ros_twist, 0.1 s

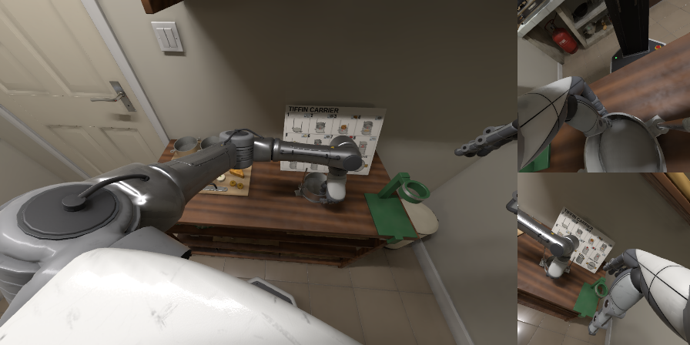R 463 -252 422, 0 0 -100, 97 25 0, 104, tips 9 -10 133, 25 112 135, 7 113 135, -11 113 131. L 563 -48 43, 22 17 -96, 82 50 28, 0, tips 17 -40 134, 18 -57 135, 7 -49 68, -12 -47 60. Base. Head 25 51. Camera 124 30 661, 57 27 -78, 43 -90 0

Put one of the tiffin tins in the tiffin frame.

right_twist: {linear: {x: 0.000, y: 0.000, z: 0.000}, angular: {x: 0.00, y: 0.00, z: 0.00}}
right_gripper: {position: 0.104}
right_thumb: {thumb_x: 0.000, thumb_y: 0.000, thumb_z: 0.000}
right_index: {index_x: 0.000, index_y: 0.000, index_z: 0.000}
right_middle: {middle_x: 0.000, middle_y: 0.000, middle_z: 0.000}
right_ring: {ring_x: 0.000, ring_y: 0.000, ring_z: 0.000}
left_twist: {linear: {x: 0.000, y: 0.000, z: 0.000}, angular: {x: 0.00, y: 0.00, z: 0.00}}
left_gripper: {position: 0.000}
left_thumb: {thumb_x: 0.000, thumb_y: 0.000, thumb_z: 0.000}
left_index: {index_x: 0.000, index_y: 0.000, index_z: 0.000}
left_middle: {middle_x: 0.000, middle_y: 0.000, middle_z: 0.000}
left_ring: {ring_x: 0.000, ring_y: 0.000, ring_z: 0.000}
cmd_vel: {linear: {x: 0.000, y: 0.000}, angular: {z: 0.00}}
head: {pan: 0.00, tilt: 0.00}
